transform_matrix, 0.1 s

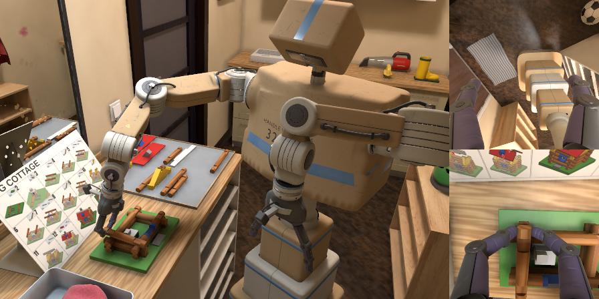R 510 -364 83, 13 -22 -97, -90 -44 -2, 17, tips 0 -17 146, 0 17 146. L 375 164 273, 0 0 -100, 0 -100 0, 126, tips 0 75 146, 0 -74 147. Base. Camera 908 480 841, -65 -60 -48, -69 72 3
right matrix: 0.426 -0.896 0.126 0.510 -0.870 -0.444 -0.215 -0.364 0.249 -0.018 -0.968 0.083; gripper: 0.017; thumb: 0.000 -0.017 0.146; index: 0.000 0.017 0.146
left matrix: 1.000 0.000 -0.002 0.375 0.000 -1.000 0.001 0.164 -0.002 -0.001 -1.000 0.273; gripper: 0.126; thumb: 0.000 0.075 0.146; index: 0.000 -0.074 0.147
base: 0.000 0.000 0.000

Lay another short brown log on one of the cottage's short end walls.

right matrix: 0.431 -0.896 0.107 0.510 -0.874 -0.444 -0.197 -0.364 0.224 -0.009 -0.975 0.081; gripper: 0.002; thumb: 0.000 -0.011 0.144; index: 0.000 0.009 0.143
left matrix: 1.000 0.000 -0.003 0.375 0.000 -1.000 0.001 0.164 -0.003 -0.001 -1.000 0.273
